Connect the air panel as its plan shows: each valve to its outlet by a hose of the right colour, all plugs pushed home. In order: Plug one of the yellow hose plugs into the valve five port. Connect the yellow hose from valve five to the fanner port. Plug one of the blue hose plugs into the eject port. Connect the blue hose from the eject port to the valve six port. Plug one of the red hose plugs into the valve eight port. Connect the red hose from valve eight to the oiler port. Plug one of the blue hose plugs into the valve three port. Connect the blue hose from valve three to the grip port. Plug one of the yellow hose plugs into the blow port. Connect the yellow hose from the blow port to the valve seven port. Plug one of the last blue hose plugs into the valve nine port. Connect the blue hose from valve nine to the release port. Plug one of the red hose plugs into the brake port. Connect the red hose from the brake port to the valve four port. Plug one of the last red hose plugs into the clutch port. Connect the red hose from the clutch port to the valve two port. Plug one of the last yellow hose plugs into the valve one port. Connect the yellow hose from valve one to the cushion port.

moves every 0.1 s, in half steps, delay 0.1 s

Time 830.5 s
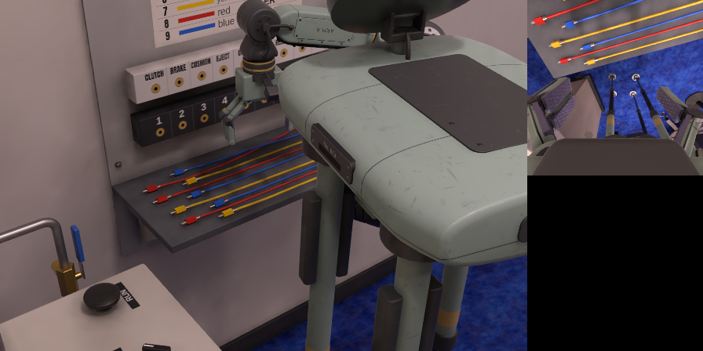C532 R502663551500600500594500534120e585626575

hold
R500494500
R500480500e500482500
R500464500e500464500
R500452500e500452500
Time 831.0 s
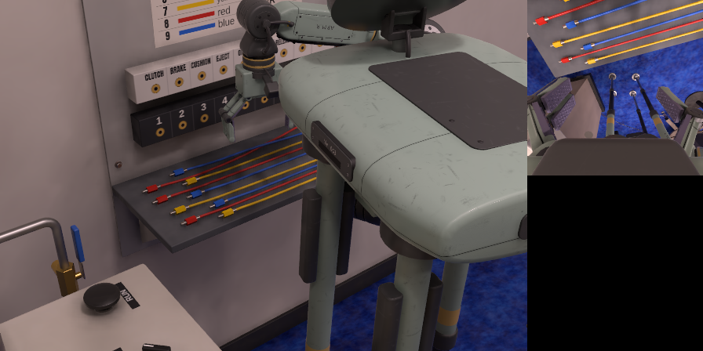C532 R502660551500600500594500535120e585625575

R500450500e498452499
R500452500e500454500
R500462500e502458501
R500478500e502470501
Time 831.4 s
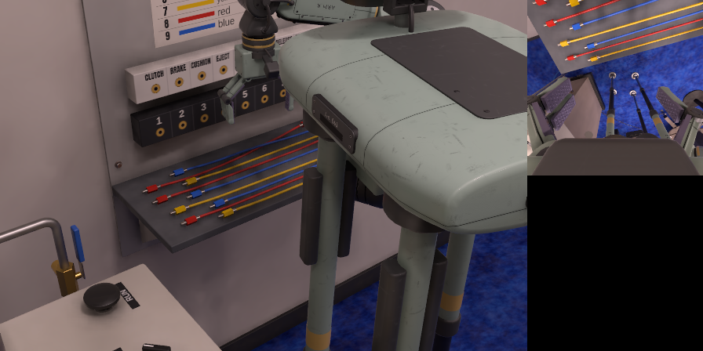C532 R502650551500600500594500535120e585615575

hold
hold
hold
hold
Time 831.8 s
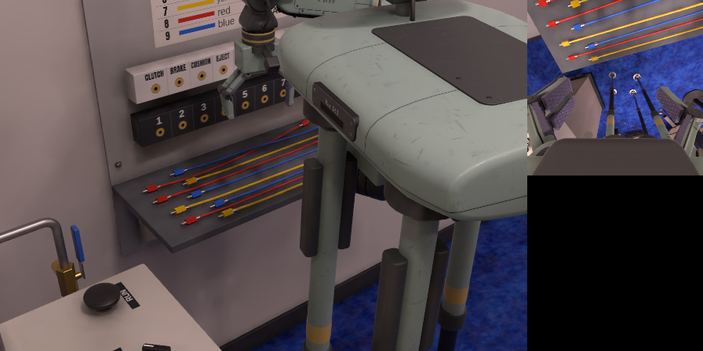C532 R502648551500600500594500534120e585611575

hold
B499497500
B496490500
B493482500
B490474500
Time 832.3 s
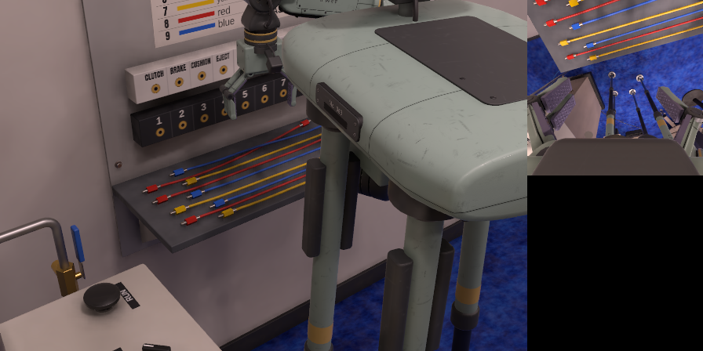C532 R504648551500600500594500535120e587611575

B488467500
B486462500
B485461500
B485462500
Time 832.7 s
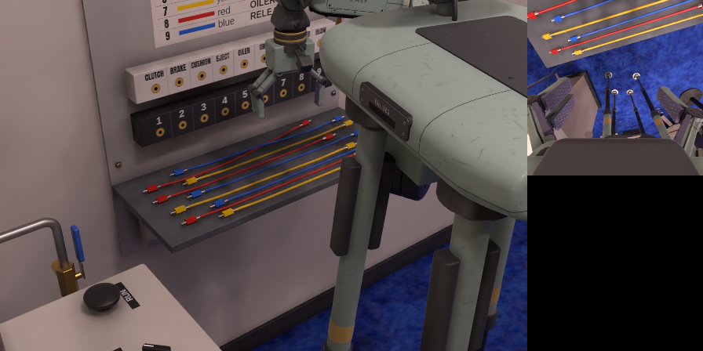C532 R519648551500600500594500534120e600611575

B486465500
B489471500
B492477500
B495486501
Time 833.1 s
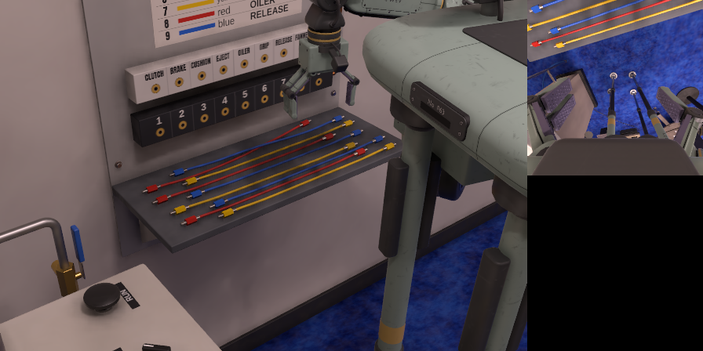C532 R534648551500600500594500534120e616611575

hold
hold
hold
hold
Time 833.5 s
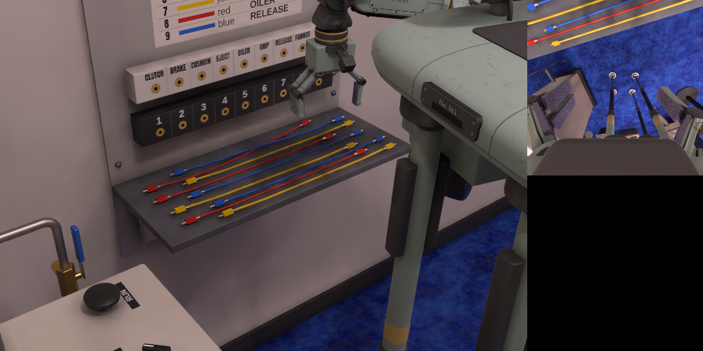C532 R536648550500600500594500535120e620611575

hold
hold
hold
E510498
E534495
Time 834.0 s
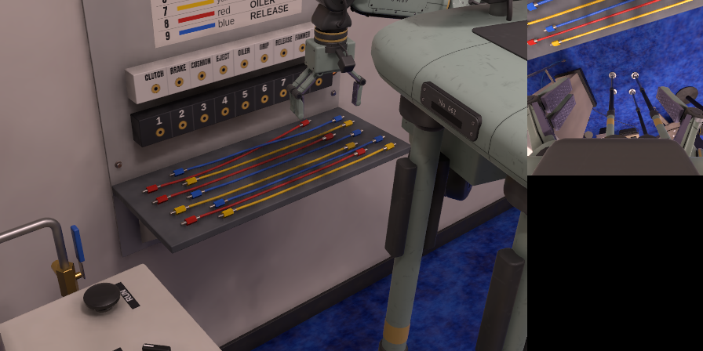C532 R536648551500600500594500535120e620611575

E563490
E581488
E577488
E552492
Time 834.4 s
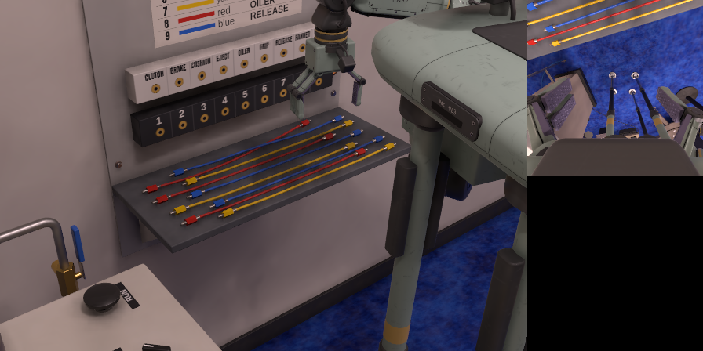C532 R536648551500600500594500535120e620611575

hold
hold
hold
hold
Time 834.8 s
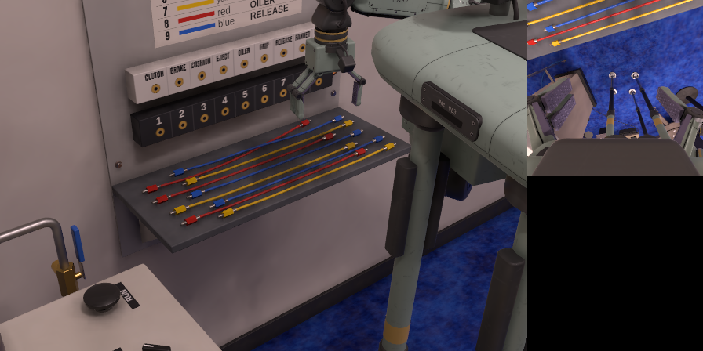C532 R536648551500600500594500535120e620611575

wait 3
R497500497499500502500
R488502490495502503500
R476506478489506507500
R465508467484510507500
R456506456477512509500e478502511
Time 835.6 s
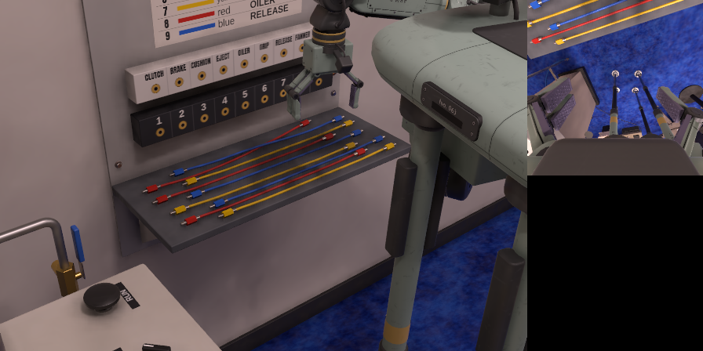C532 R534649548498600496594504533120e619611575

R445504444471516513500e476502511
R435502434466520513500e470504514
R428496423459524513500e463506516
R420490414451530509500e456508519
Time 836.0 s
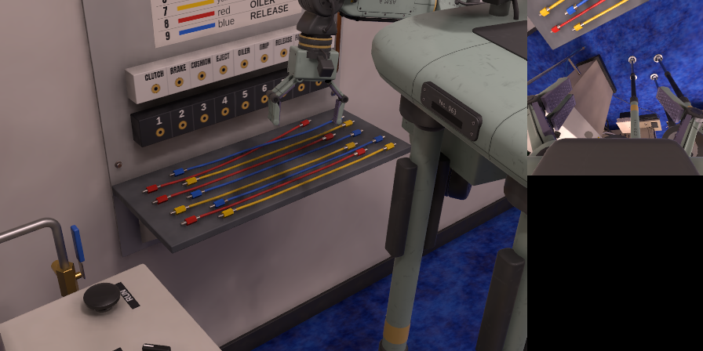C532 R523650537489597478597516520120e613612578

R414482406445534507500e452512520
R409472400438538503500e448512519
R403460400432542498500e446512518
R401452406429546491500
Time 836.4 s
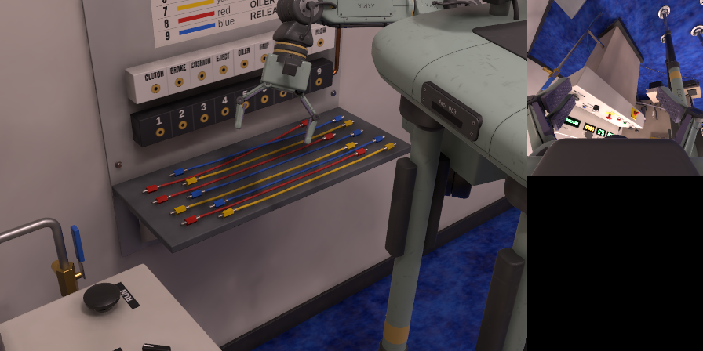C532 R505646518476582448597521490120e603613582

R396446412425550485500
R390442423421554477500
R384444439418556471500
R379448453415556464500
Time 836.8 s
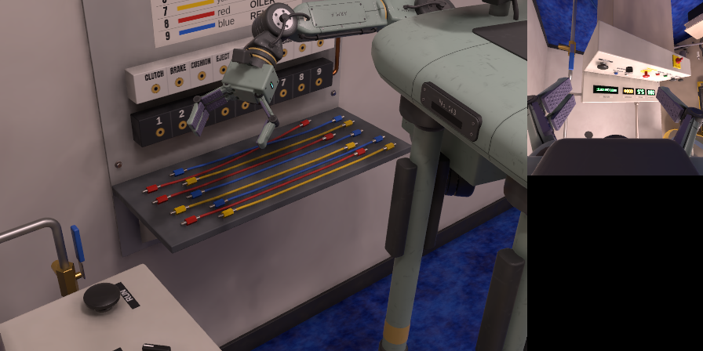C532 R484636500462553424588495452120e589614584

R379460468416556460500
R375472483417558456500
R376490500420558453500
R379508512422558450500
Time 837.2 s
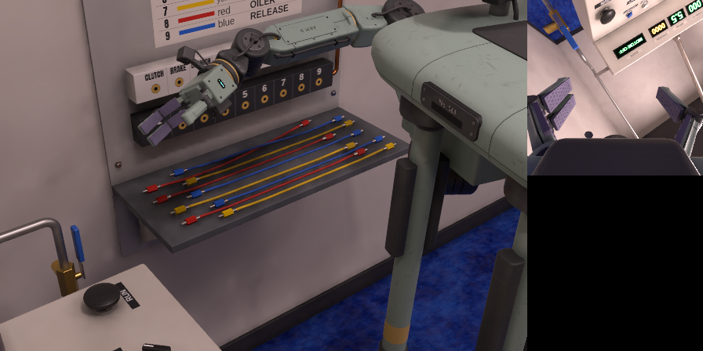C532 R459628492441521422556441442120e574617585

R386528523427558451500
R394546532430558453500
R407562538434556454500e435514485
R420576541440556456500e438506481
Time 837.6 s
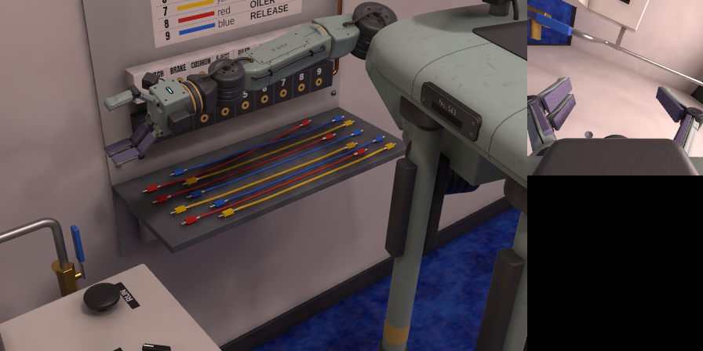C532 R435632496418509443509405471120e559619583

R436582541448556460500e444502477
R450588542454554462500e447506477
R463588542458552466500e449506477
R476584539464550471500e453500475
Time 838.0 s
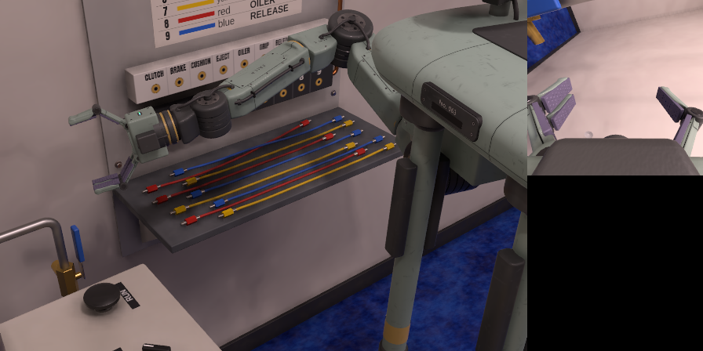C532 R421649504406518471477404513120e547622579

R487576535471546476500e458500476
R493566531478540479500e464500478
R498558527483534483500e470500480
R502548523487528487500e476500483
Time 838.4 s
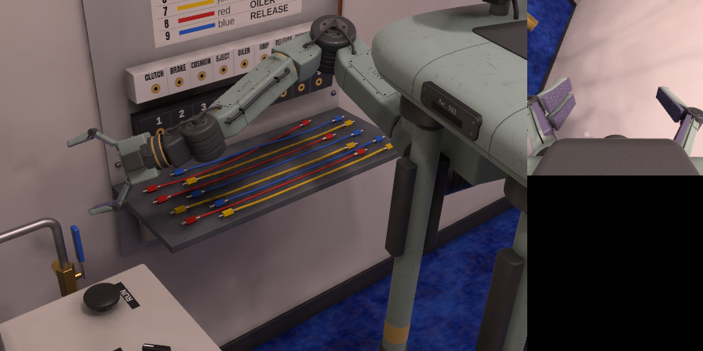C532 R417664511405532496470415542120e539623575

R503534515490522490500e482498488
R504524511494516492500e486496489
R502514507
hold
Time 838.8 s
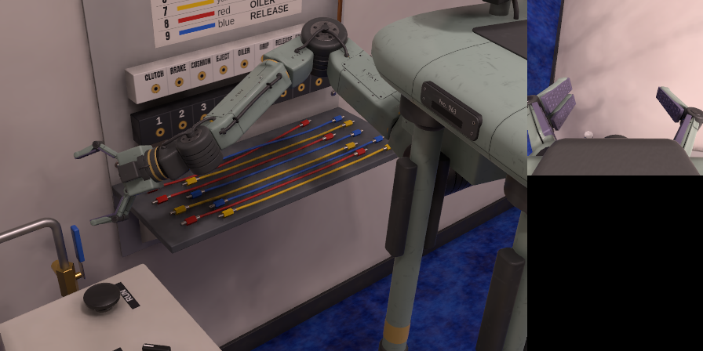C532 R418672515408539509471421554120e534623572

hold
hold
R514500511499502494460e514508514
R531500525500502490460e530514527
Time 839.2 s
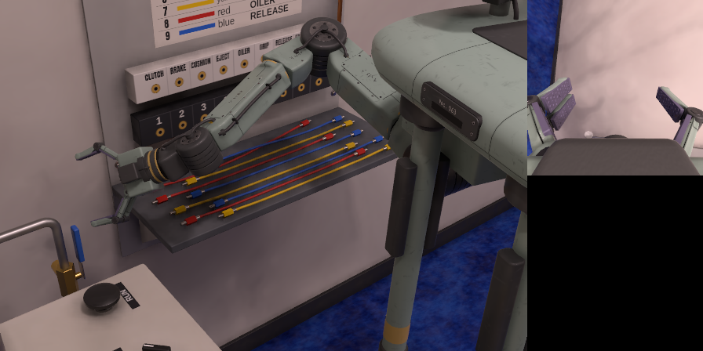C532 R418673516409539510472421554120e534623572

R551500545500502484460e554518541
R568500559499502479460e571514545
R578500569499504473460e582500541
R581500571497504472460e585502538
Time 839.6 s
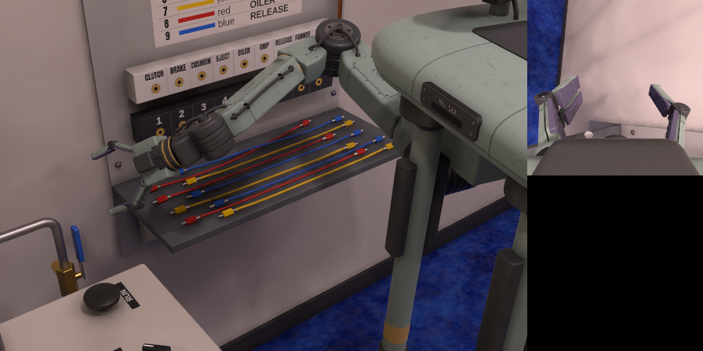C532 R428673524414549511464425555098e545626579

R584502574497504472460e587502532
R584504574496506471460
R583502576496506471460e583494519
R581502574496506471500e577510519
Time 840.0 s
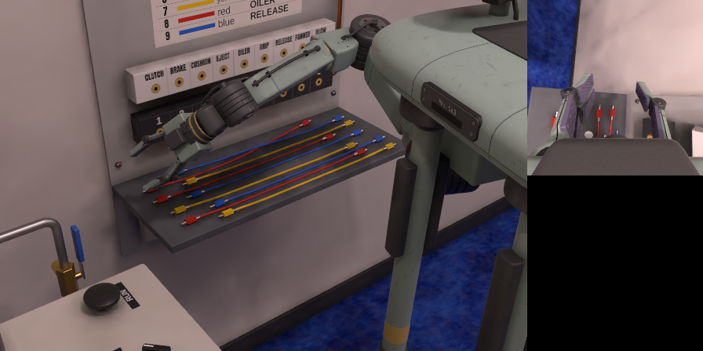C532 R445673539425566512452434558061e563625586

R585504580494506469500
R582506577491508470500
R582504580491508470500
R578506579490508471500
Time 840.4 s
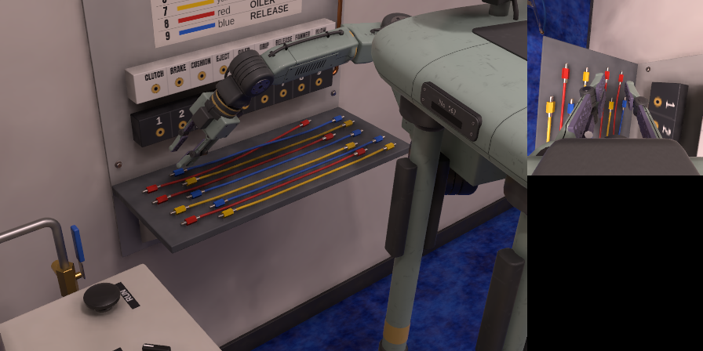C532 R463674555441580512442448563031e579626589

R576508580490510471500e554496497
R572510582488510470500e544496497
R565512584489510473500e535500498
R549518579489510476500e517506501
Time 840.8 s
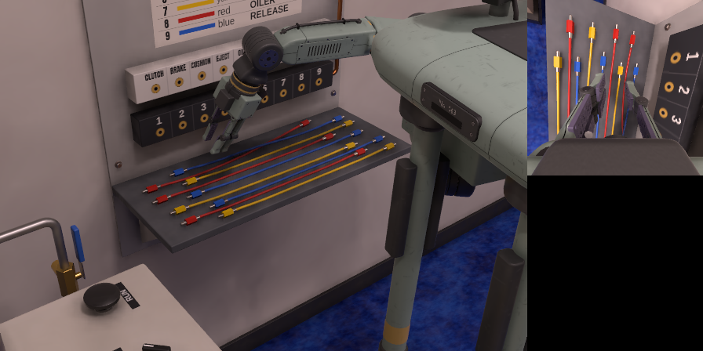C532 R479675571459591509437465570031e591626589

R522524565491508480500e487506503
R487528544492508481500
R448532517491508480500
R422538498489510478500
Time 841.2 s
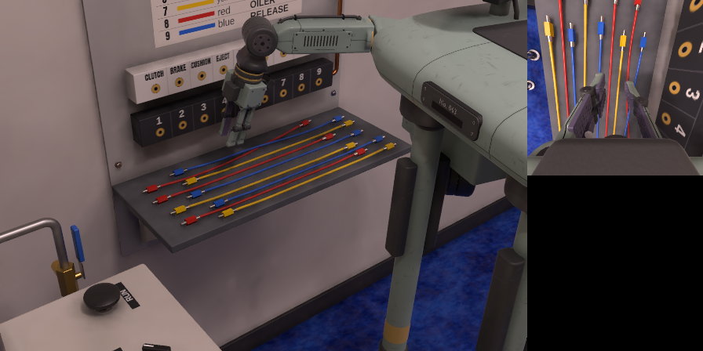C532 R484680584473596503437480575031e590628590

R416546483488510480500e377514492
R426550480490510481500e389520487
R449548484493508486500e419520488
R476540491496504492500e461518494
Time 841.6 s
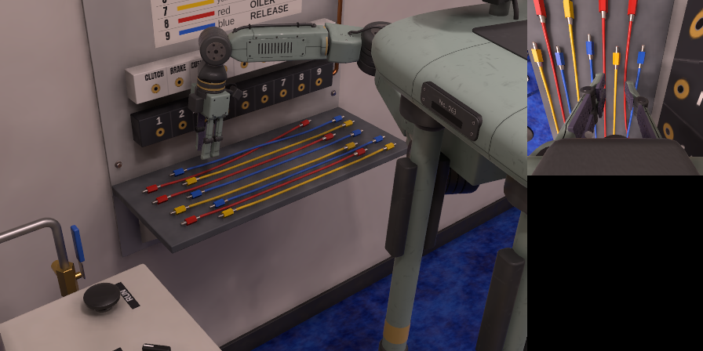C532 R468689582488599496441497581031e565632588

R493522496498502499500e486508499
R497508500e497502500
Re502502501
R500500500
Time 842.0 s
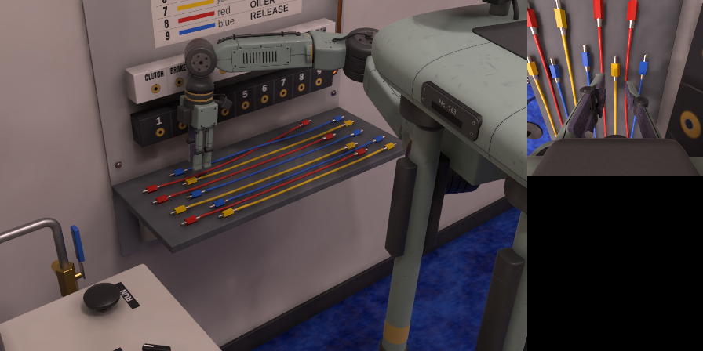C532 R465694581492599494442500582031e560634588

hold
R500500500500500500489
R497508497504500495500
R494520495506500492500
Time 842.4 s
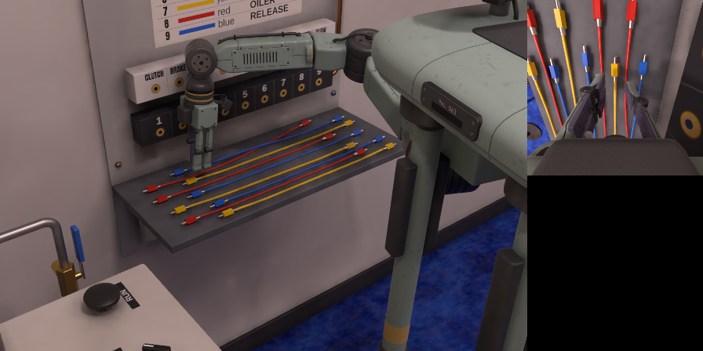C532 R465694581491599494442500582030e560634588

R492532494508500491500
R495538496507500488500
R496534499
R500528497503500497500e491504498
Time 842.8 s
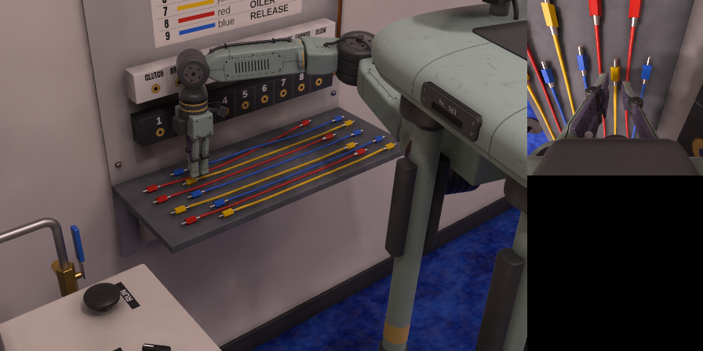C532 R464700580498600499442500582020e555635586

R506516492
R512506482
R515500479
R515500479
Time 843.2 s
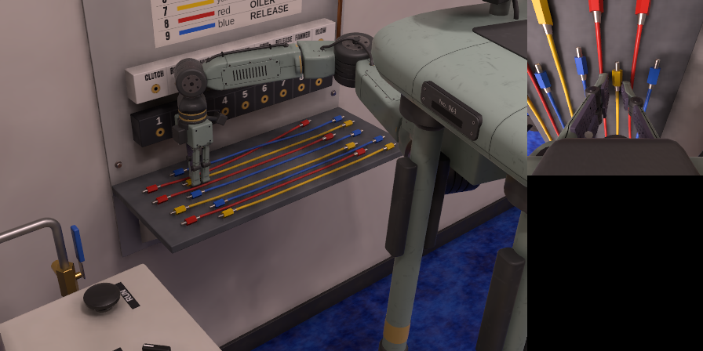C532 R464704579500600500442500582020e555636586

R516500480
R516502480
R510502488
R501500496
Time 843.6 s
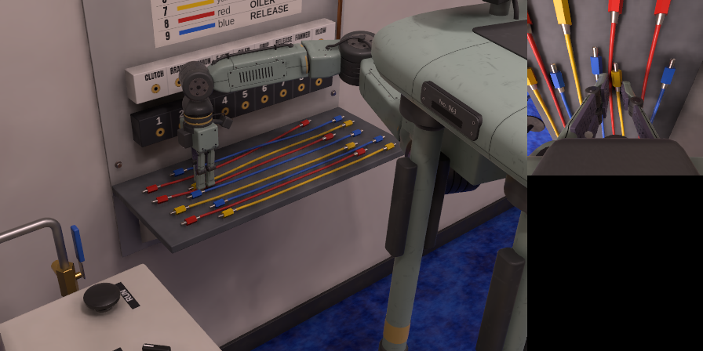C532 R468704574499600500442499582020e557635587

R491500511
R484500523e484498495
R480500528
R483500524
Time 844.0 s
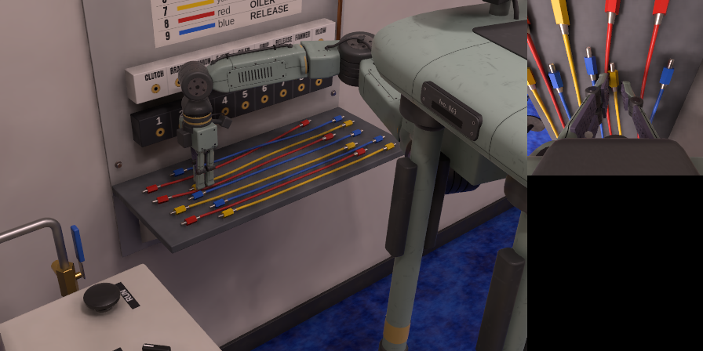C532 R467704576500600500442500582020e556635587

R489500517
R496502507
R500508500495500509500
R503512500490500515500
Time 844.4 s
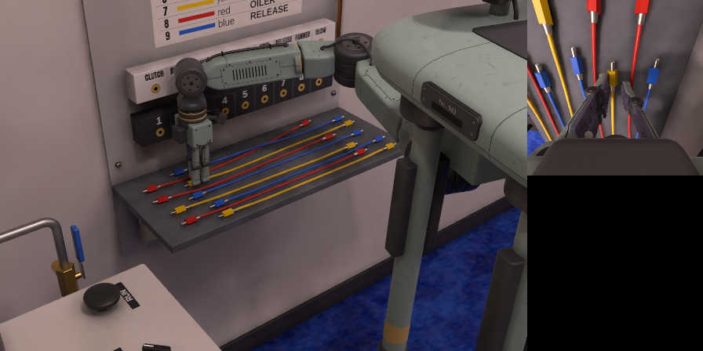C532 R464704579500600500442500582020e554636586

R503510503
hold
R498500499499498502500
hold
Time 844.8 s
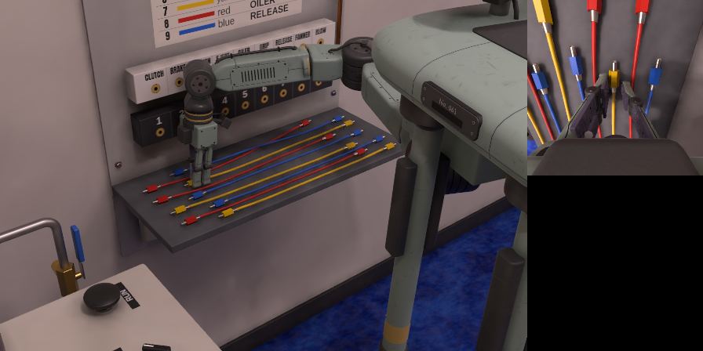C532 R465705580493600495442500582020e559639588

hold
R501500498500500500480
hold
R500500500
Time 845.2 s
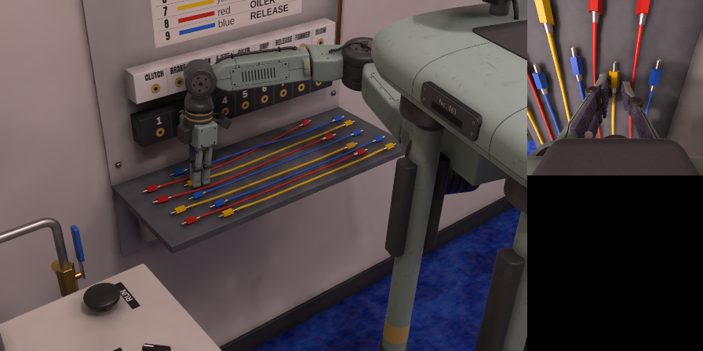C532 R465705579493600495442500581018e559639588

hold
hold
hold
hold
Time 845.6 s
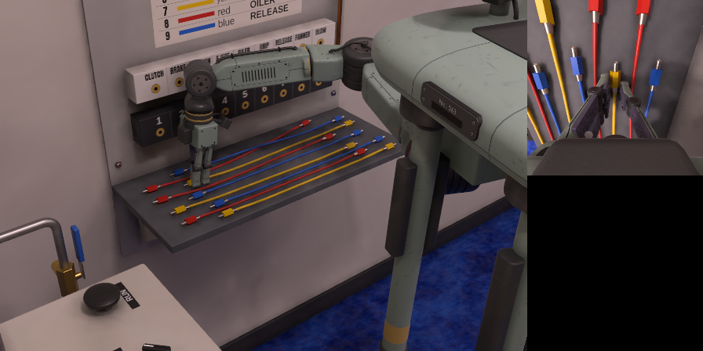C532 R465705579493600495442500581015e559639588

hold
R502484501500502500500
R503468503500504500500
R506458502500510500500e505472497
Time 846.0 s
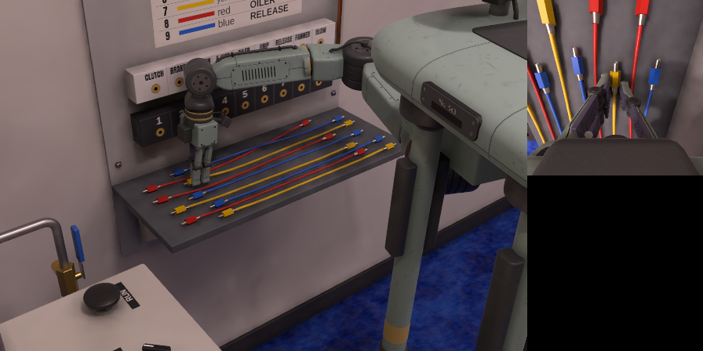C532 R465703580492600495442500582014e559639588

R507460504500518500500
R512460504500528500500
R517464504500534500500
R522472505500536500500
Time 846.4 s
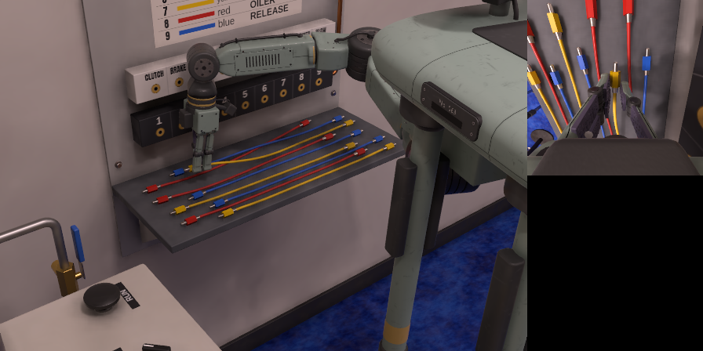C532 R467695580492600496456500590014e562633588

R523478506500536500500e524474499
R523482506498536499500e524476499
R525484507498538499500e524478499
R526484509500538500500e527480499
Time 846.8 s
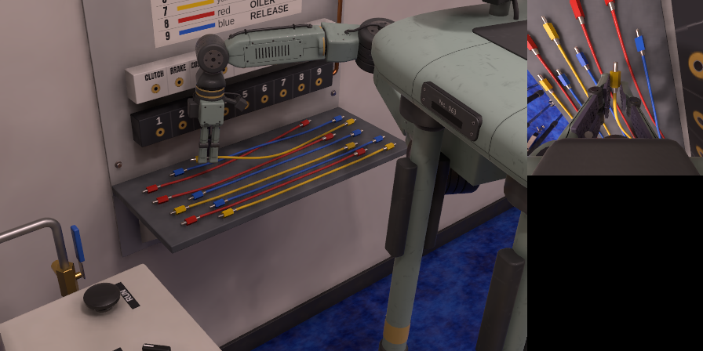C532 R471690582491600498481500598014e567629588

R526486509500536500500e527482499
R526486509500538500500e525480497
R526488509498538499500
R528488510500536500500e527496502
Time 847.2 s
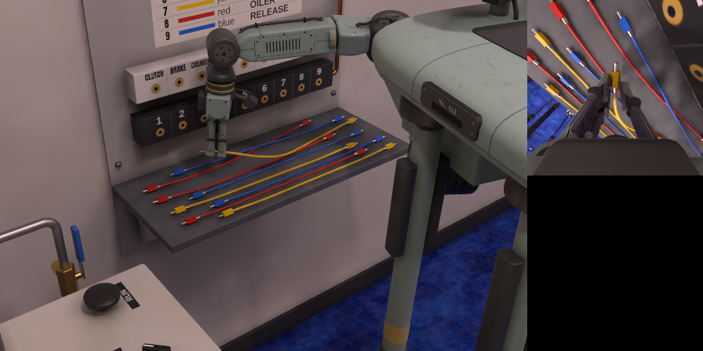C532 R477688583491600501508500600014e572624588

R530486511500536500500e529508506
R534486515500538500500e530504504
R537484518498538499500e536494501
R548482524500538500500e543506504
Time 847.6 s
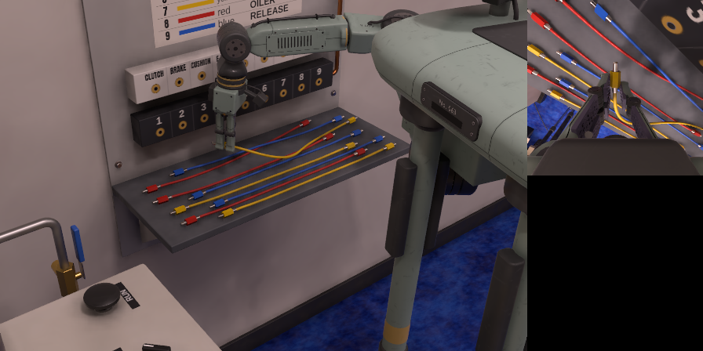C532 R484685586491600503535500594014e579624588

R556478530500536500500e552510503
R562478538500536500500
R562476541500536497500
R557476547500538497500
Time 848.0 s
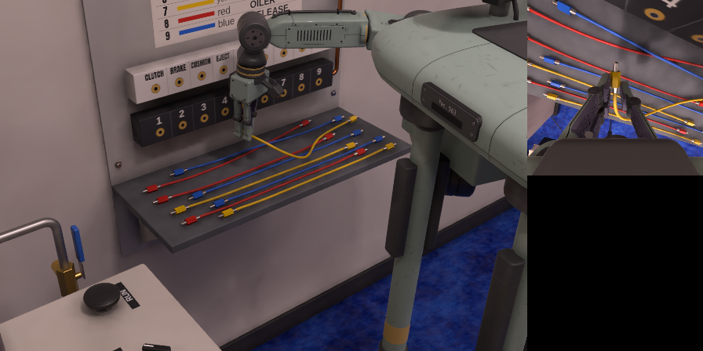C532 R495680593492600506558500582014e589625588

R549478553500536500500
R527486556500532500500e518488494
R504490555501524498500e494490498
R486496545501516498500e476494501
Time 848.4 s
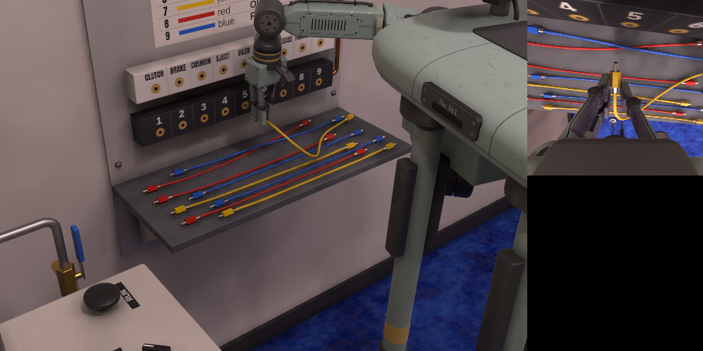C532 R503676604494600507576500565014e597623587

R482498534500510500500
R486500520
hold
hold
